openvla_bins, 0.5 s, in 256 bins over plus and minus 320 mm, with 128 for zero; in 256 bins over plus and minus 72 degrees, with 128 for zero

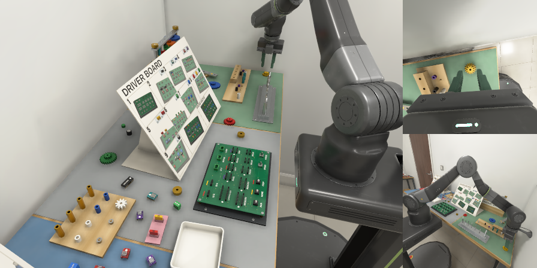R 315 -332 1259, 4 71 70, 94 22 -27, 33. Camera 1372, 1 -79 -62

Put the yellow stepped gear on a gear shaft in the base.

128 137 135 131 141 136 76
